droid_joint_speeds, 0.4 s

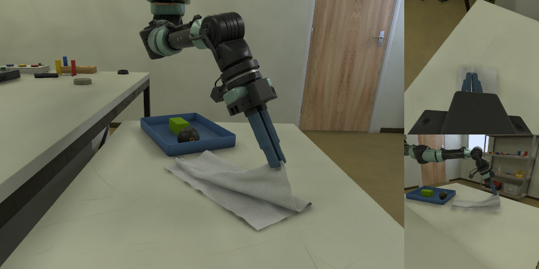R joints 5 81 -69 41 78 -67 4, 704 243 815, 33 40 -86, 51 -84 -19, 3. Torso joints 411. Camera 1189 103 1019, -95 2 -32, 1 100 2

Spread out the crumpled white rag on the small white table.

[0.23, -0.43, 0.16, -0.05, 0.29, 0.70, -0.86, 0.94, 0.002]
